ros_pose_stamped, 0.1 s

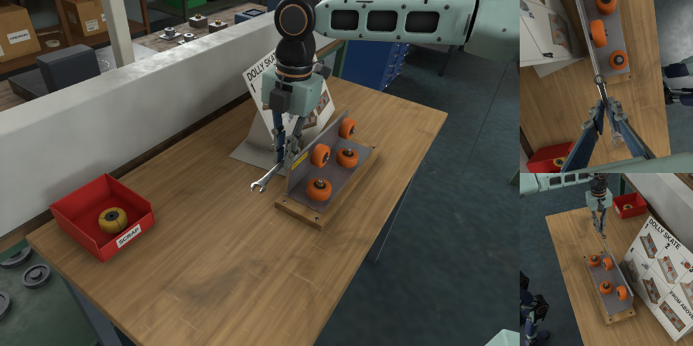R 482 -353 176, 0 0 -100, -94 34 0, 12. Camera 408 220 615, 16 -74 -65, -97 -25 5
pose: {position: {x: 0.4816, y: -0.3531, z: 0.1759}, orientation: {x: -0.575, y: 0.818, z: 0.003, w: 0.000}}
gripper: {position: 0.0123}

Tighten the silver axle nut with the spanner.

pose: {position: {x: 0.5246, y: -0.3441, z: 0.1556}, orientation: {x: -0.617, y: 0.787, z: 0.000, w: 0.000}}
gripper: {position: 0.0000}
